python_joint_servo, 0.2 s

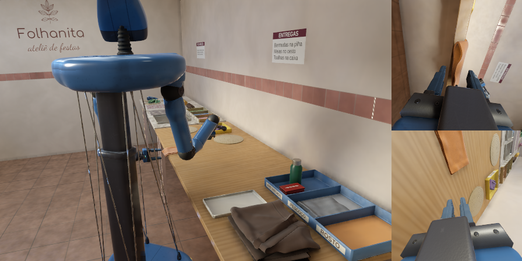R joints 13 9 108 28 -80 -126, 606 -227 140, 63 34 -70, 62 33 72, 18. L joints 17 6 57 97 -69 -27, 550 146 -6, 63 -77 -5, 3 -4 100, 52. Torso joints 675. Base. Camera -1156 -808 720, 90 35 -28, 35 -94 -4
right.servo_j([0.221, 0.159, 1.877, 0.494, -1.398, -2.206])
right.gripper.move(0.018)
left.servo_j([0.303, 0.112, 0.992, 1.699, -1.206, -0.479])
left.gripper.move(0.052)
torso.move(0.675)
base.move(0.000, 0.000, 0.000)

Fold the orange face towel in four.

left.servo_j([0.281, 0.126, 0.972, 1.712, -1.187, -0.489])
